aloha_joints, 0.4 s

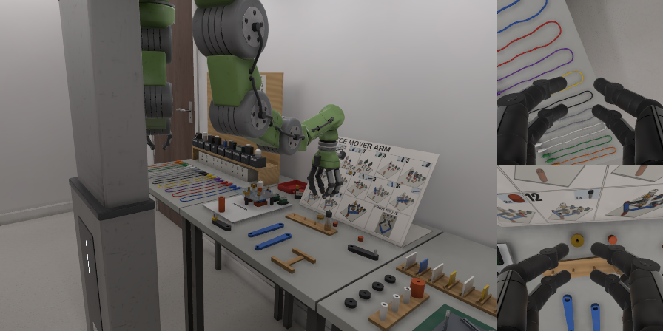R joints -15 12 43 45 137 124 -116, 566 -63 101, 0 0 -100, -3 -100 0, 24, tips 18 -20 147, 18 20 147, -18 20 146, -18 -20 146. L joints 66 -20 72 66 107 163 16, 238 550 194, 0 0 -100, -91 42 0, 30, tips 18 23 147, 18 -23 147, -18 -23 146, -18 23 147. Torso joints 764. Base. Camera -315 -778 480, 59 76 -25, 79 -61 2
[1.158, -0.353, 1.257, 1.152, 1.867, 2.838, 0.271, 0.24, 0.018, 0.023, 0.147, 0.018, -0.023, 0.147, -0.018, -0.023, 0.146, -0.018, 0.023, 0.147, -0.270, 0.210, 0.754, 0.777, 2.388, 2.161, -2.023, 0.19, 0.018, -0.020, 0.147, 0.018, 0.020, 0.147, -0.018, 0.020, 0.146, -0.018, -0.020, 0.146, 0.764, 0.000, 0.000, 0.000]

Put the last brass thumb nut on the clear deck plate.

[1.156, -0.349, 1.255, 1.151, 1.867, 2.837, 0.274, 0.23, 0.018, 0.023, 0.146, 0.018, -0.023, 0.147, -0.018, -0.023, 0.146, -0.018, 0.023, 0.147, -0.274, 0.234, 0.684, 0.770, 2.435, 2.082, -1.973, 0.19, 0.018, -0.019, 0.146, 0.018, 0.020, 0.147, -0.018, 0.020, 0.147, -0.018, -0.020, 0.146, 0.764, 0.000, 0.000, 0.000]
